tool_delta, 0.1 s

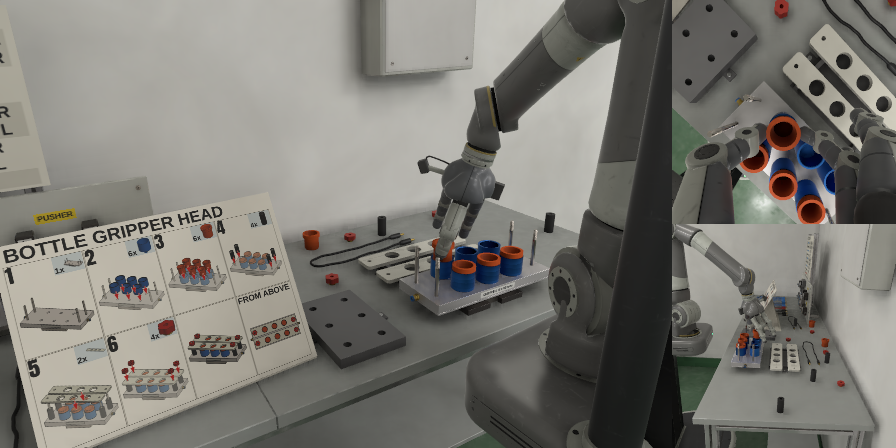R 207 402 934, -27 96 10, 34 0 94, 40, tips 0 -33 176, 30 95 176, 0 29 178, -30 95 176. Base. Camera 524, -1 36 93, 100 4 0

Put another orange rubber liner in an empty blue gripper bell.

R499500502500500500485t500510498i500500500m500486496r500500500 B500500500
